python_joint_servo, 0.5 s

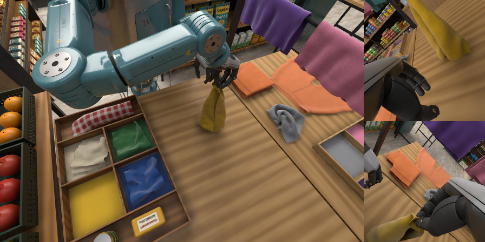R joints 89 47 -74 106 87 -64 -2, 509 -131 996, 0 0 -100, 51 86 -1, 0, tips 11 42 123, 17 53 125, 3 52 124. L joints 15 -1 -46 126 -18 -95 26, 396 5 853, 8 -1 -100, -97 22 -9, 30, tips 15 -24 124, 21 -70 125, 4 -69 125. Torso joints 275. Base. Camera 599 -538 1379, -26 47 -85, 85 53 4
right.servo_j([1.552, 0.826, -1.285, 1.854, 1.522, -1.114, -0.032])
right.gripper.move(0.000)
right.move_thumb(0.011, 0.042, 0.123)
right.move_index(0.017, 0.053, 0.125)
right.move_middle(0.003, 0.052, 0.124)
left.servo_j([0.270, -0.015, -0.797, 2.203, -0.317, -1.662, 0.461])
left.gripper.move(0.030)
left.move_thumb(0.015, -0.024, 0.124)
left.move_index(0.021, -0.070, 0.125)
left.move_middle(0.004, -0.069, 0.125)
torso.move(0.275)
base.move(0.000, 0.000, 0.000)

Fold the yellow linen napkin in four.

right.servo_j([1.488, 0.920, -1.310, 1.998, 1.461, -1.055, 0.020])
right.move_thumb(0.018, 0.064, 0.113)
right.move_index(0.019, 0.037, 0.118)
right.move_middle(0.004, 0.044, 0.121)
left.servo_j([0.269, -0.013, -0.797, 2.200, -0.317, -1.658, 0.462])
left.gripper.move(0.031)
left.move_index(0.020, -0.070, 0.125)
torso.move(0.276)
